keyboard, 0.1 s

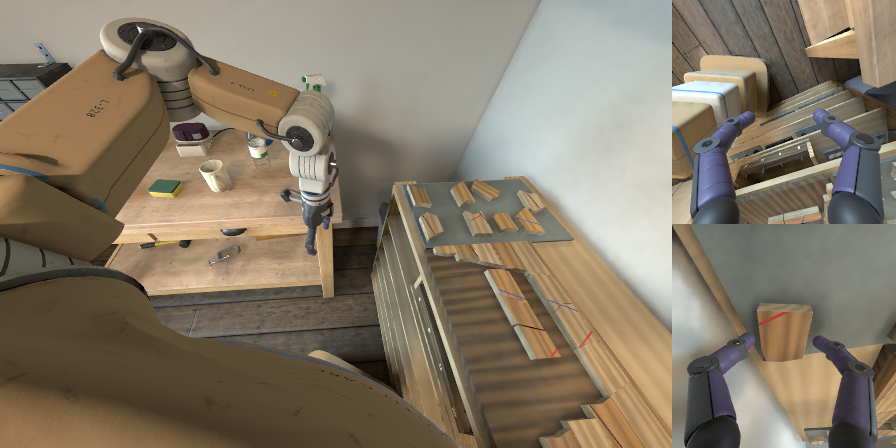R 775 567 -137, 3 98 21, -98 -1 19, 68, tips 0 -43 146, 0 42 147. L -43 474 339, 0 100 0, 33 0 94, 68, tips 0 43 146, 0 -42 146. Base. Camera 604, 0 78 63, 100 0 0

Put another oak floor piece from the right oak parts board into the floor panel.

R> f3 w1 L> x1
